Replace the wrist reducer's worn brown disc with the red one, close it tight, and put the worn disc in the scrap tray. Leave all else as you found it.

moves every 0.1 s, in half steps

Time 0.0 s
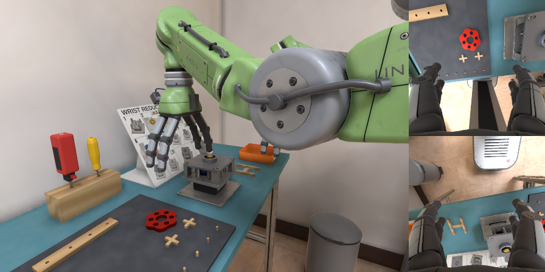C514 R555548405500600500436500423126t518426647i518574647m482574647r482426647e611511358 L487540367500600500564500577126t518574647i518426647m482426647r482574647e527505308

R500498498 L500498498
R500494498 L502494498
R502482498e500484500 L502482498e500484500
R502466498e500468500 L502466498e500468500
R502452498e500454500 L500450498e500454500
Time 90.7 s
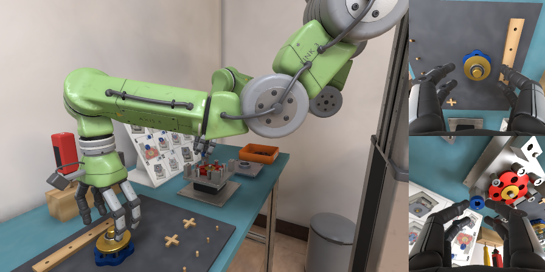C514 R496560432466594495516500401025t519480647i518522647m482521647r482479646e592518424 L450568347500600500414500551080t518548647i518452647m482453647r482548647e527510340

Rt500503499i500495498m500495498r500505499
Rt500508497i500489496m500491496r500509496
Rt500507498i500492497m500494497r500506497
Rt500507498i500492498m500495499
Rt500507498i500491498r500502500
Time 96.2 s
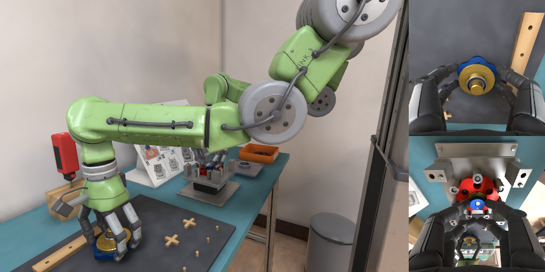C514 R501564412484594470587500451025t519481647i518522647m482508643r482492643e587517425 L450579347500600500413500550066t518542646i518459646m482458647r482543646e527512340

Rt500498500i500502500m500503500r500497500 L494420504
R502496501t500495500i500505500m500509501r500491501 L494410508
R502482501t500495500i500506500m500513503r500487503 L501408518
R504464502t500499500i500500499m500510503r500490503 L514416530
R513454510t500496500i500504500m500512503r500488503e494498500 L534436549e515476506
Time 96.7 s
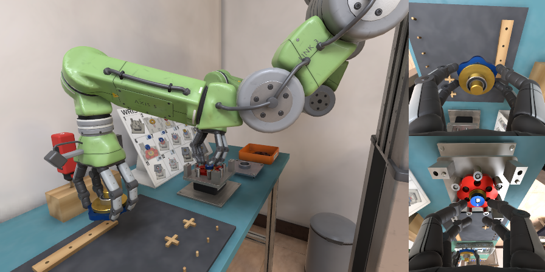C514 R501561412484594470587500451035t519476647i518527647m482519645r482481645e587517425 L450558350500600500413500550066t518542646i518459646m482458647r482543646e526507340

R525456524501504498500t500492500i500506500m500512501r500488501e509496499 L552454568
R538470538505520493500i500505500e523492497 L566476580e520490504
R551488550510536487500i500503500m500506500r500494500 L572488587
R563498561511542483500 L575498588
R570500571513544484500 L576498587
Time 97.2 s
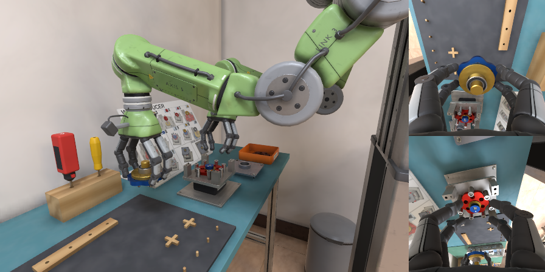C514 R509554421484596477578497437048t519468647i518532647m482531646r482469646e593516424 L464552368500600499413500550066t518542646i518459646m482458647r482543646e535506341

R574500577513546484500 L575498588
R572500576513546484500 L575498588
R568502570514544482500 L575498588
R562502563514544482500 L574498586
R553506555514544482500 L574498588
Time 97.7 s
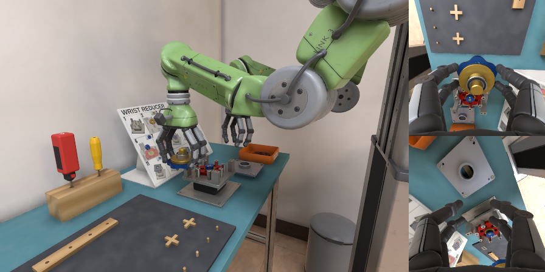C514 R529555442493600494543497410048t519468647i518532647m482531646r482469646e602513419 L485552393500600499413500550066t518542646i518459646m482458647r482543646e538508341

R543516547511538485500 L574500588
R539540541507524490500 L573502585
R535560536 L566508576
R525566524 L546524554
R511558509 L525542528
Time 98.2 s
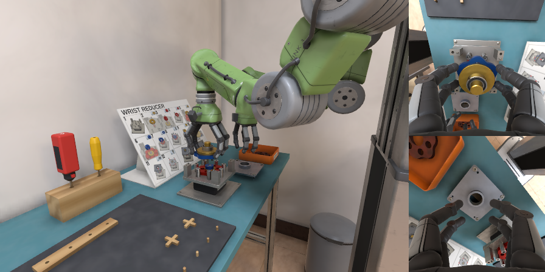C514 R538564452500600499525499403048t519468647i518532647m482531646r482469646e605514416 L501554412500600499413500550066t518542646i518459646m482458647r482543646e536509347

R504542502 L509540508
R502526496 L502526501
R502512496 L501512498
R501502498502500501500
hold
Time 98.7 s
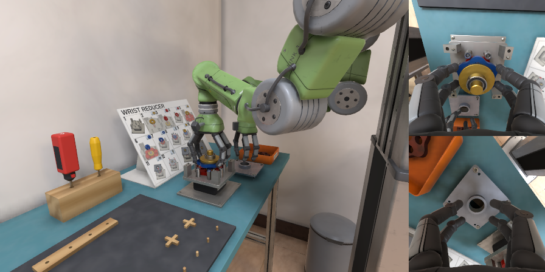C514 R539572452500600499525500403048t519468647i518532647m482531646r482469646e606515415 L503561414500600500413501550066t518542646i518459646m482458647r482543646e536512346

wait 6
L501498498
hold
hold
hold
R501512498 L501500498
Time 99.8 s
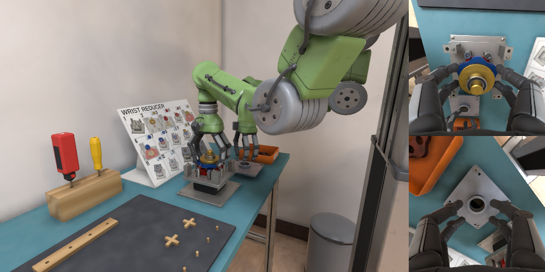C514 R539572453500600500525500403048t519468647i518532647m482531646r482469646e606515415 L502561414500600500413500550066t518542646i518459646m482458647r482543646e536512346

R501524498500498500500 L499502497502502501500
R501534498 L499506497
R501534498 L501506498500500500500
R501526498 L503506499
R503516499t500503500i500497500m500497500r500502500 L503506499
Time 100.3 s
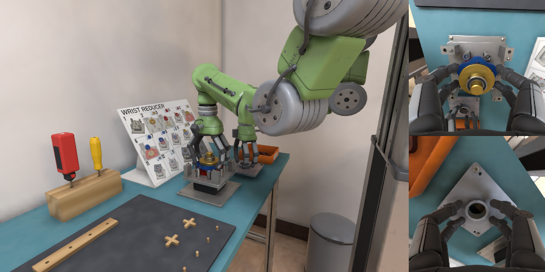C514 R539580452500600499526499403048t519468647i518532647m482531646r482469646e606516415 L502563414500600500414500550066t518542646i518459646m482458647r482543646e537512346

R503508499t500505500i500495500m500495500r500504500
R501504498t500505500i500495500r500504500
Rt500506500i500494500m500495500r500505500
R500500500t500506500i500494500m500495500r500504500
Rt500506500i500494500m500495500r500504500
